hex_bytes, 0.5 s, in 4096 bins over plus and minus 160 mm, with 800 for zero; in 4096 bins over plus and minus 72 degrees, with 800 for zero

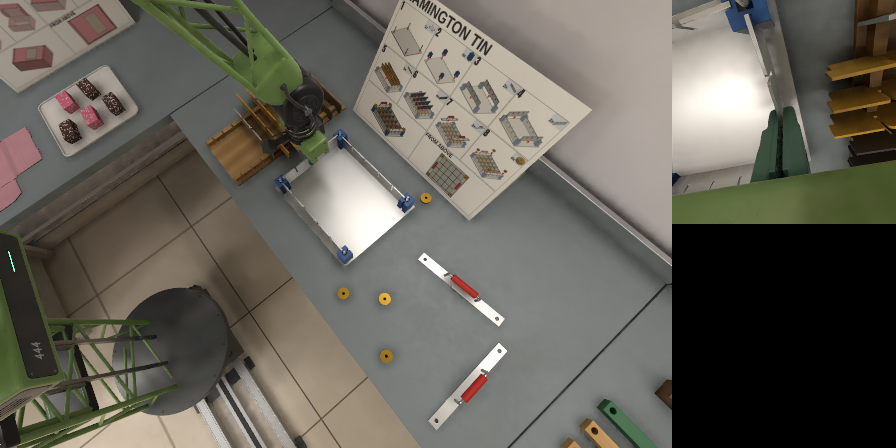R -110 669 385, 0 100 0, -64 0 77, 2. Base. Camera 1556, -7 95 31, 100 7 0

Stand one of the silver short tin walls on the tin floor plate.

800800853800800800FFF800800800
